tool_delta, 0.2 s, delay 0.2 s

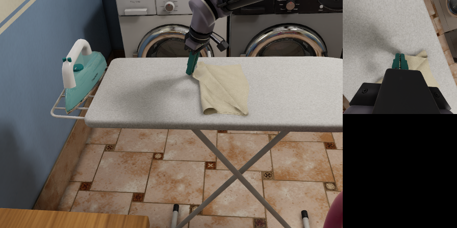R 12 649 1059, -23 95 20, 63 0 77, 2. Camera 1554, -5 62 79, 100 8 0

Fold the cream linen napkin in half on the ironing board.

R505523436496493527498
